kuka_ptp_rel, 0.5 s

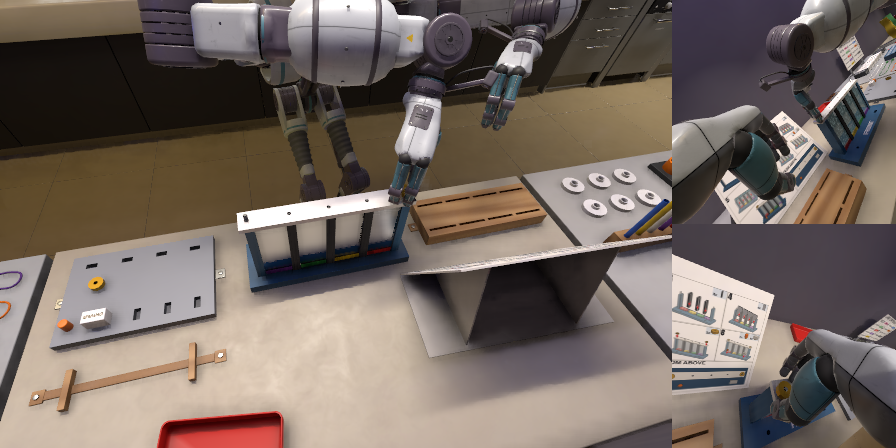R joints -24 147 76 105 79 -103 112, 759 -123 197, 2 -2 -100, 68 -73 3, 43, tips 22 27 154, 29 91 154, 6 89 155. L joints 145 67 -89 125 87 -39 21, 682 125 243, 32 -32 -89, -62 64 -45, 31, tips 21 -32 153, 30 -83 155, 6 -84 155. Torso joints 286. Camera 1136 -459 669, -57 27 -78, 40 91 2

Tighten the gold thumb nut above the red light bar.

R: PTP_REL {A1 0.13, A2 -4.57, A3 0.84, A4 4.01, A5 -3.51, A6 9.14, A7 -14.75}
R: GRIP(41.0)
L: PTP_REL {A1 0.01, A2 -0.01, A3 0.02, A4 -0.09, A5 0.12, A6 -0.01, A7 -0.12}
